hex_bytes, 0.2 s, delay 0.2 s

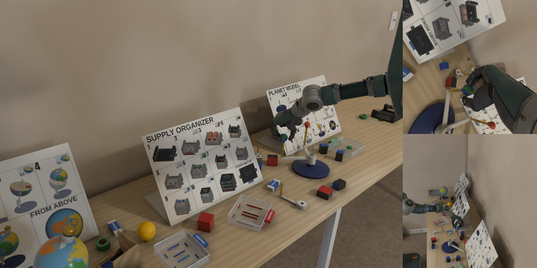R 317 562 1118, 19 95 25, -84 3 55, 35, tips 15 22 124, 24 72 125, 5 72 124, -10 43 56, -22 42 51. Base. Camera 709, -1 44 90, 100 2 0

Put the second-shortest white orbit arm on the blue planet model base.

8008008008008008008898007FB80D8008008008008008008017F782F8027FA82E800800800
